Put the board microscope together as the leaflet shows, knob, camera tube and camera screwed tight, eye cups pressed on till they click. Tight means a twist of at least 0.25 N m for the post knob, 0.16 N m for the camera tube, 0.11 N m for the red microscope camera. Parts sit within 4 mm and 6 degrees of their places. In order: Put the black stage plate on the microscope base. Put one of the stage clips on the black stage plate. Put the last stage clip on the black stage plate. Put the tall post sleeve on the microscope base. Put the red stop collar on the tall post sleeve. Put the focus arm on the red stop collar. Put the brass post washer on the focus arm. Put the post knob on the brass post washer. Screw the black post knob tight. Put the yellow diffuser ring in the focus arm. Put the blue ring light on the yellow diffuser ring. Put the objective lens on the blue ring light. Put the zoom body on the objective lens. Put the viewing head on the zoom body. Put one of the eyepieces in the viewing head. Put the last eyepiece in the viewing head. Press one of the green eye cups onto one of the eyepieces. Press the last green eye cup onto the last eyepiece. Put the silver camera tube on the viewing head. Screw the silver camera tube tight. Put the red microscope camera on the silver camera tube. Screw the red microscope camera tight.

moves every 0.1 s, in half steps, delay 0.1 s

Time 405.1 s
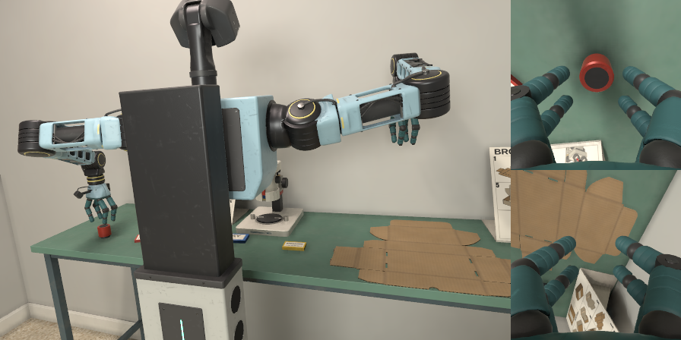C512 R609542527500600500505500600040t519472631i519528631m481528631r481472631e593508455 L346605568500600500412500548053t519535631i519465631m481465631r481535631e345521498

L499538498
hold
L501508497
hold
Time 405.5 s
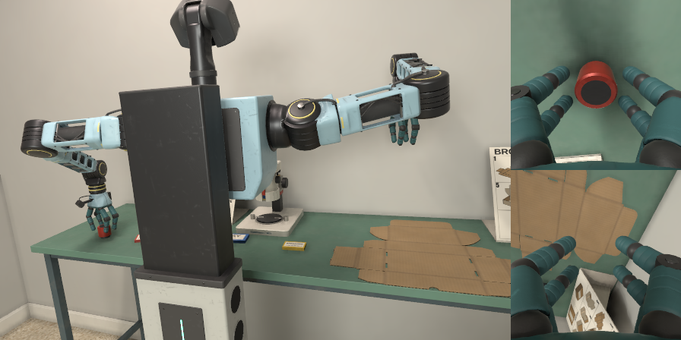C512 R609542527500600500505500600040t519472631i519528631m481528631r481472631e593508454 L346612569500600500412500548053t519535631i519465631m481465631r481535631e345521501

hold
hold
Lt500495500i500505500m500505500r500495500
hold
Lt500495500i500505500m500505500r500495500
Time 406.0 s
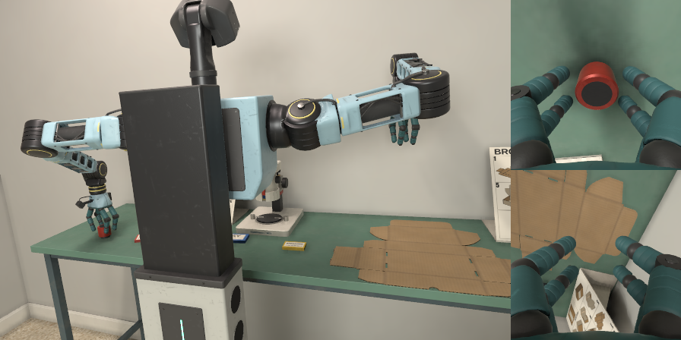C512 R609542527500600500505500600040t519472631i519528631m481528631r481472631e593508454 L346612568500600500412500548052t519535631i519466631m481465631r481534631e345521501

Lt500495500i500505500m500505500r500495500
Lt500495500i500505500m500505500r500495500
Lt500495500i500505500m500505500r500495500
Lt500495500i500505500m500505500r500494500
